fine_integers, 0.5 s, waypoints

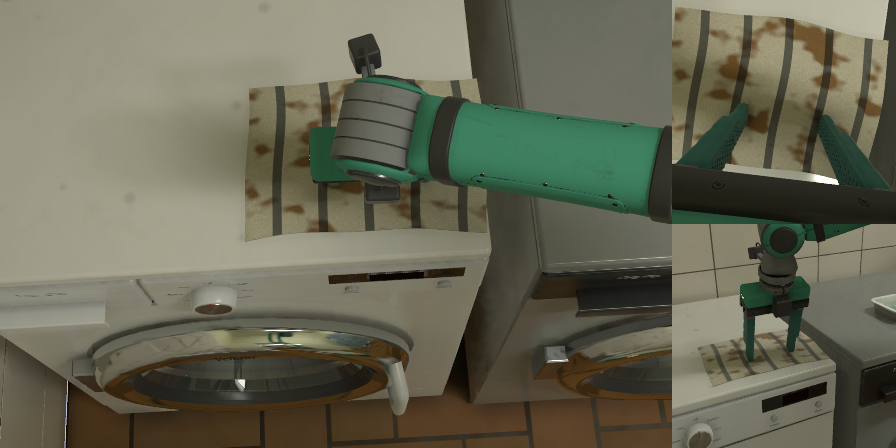R 742 264 16, 28 -1 -96, -3 -100 0, 85. Camera 324 294 991, 35 2 -94, -5 -100 -4
74167,26364,1608,31041,-417,4505,8533

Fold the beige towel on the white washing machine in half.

73467,24808,999,31045,-352,4361,8532
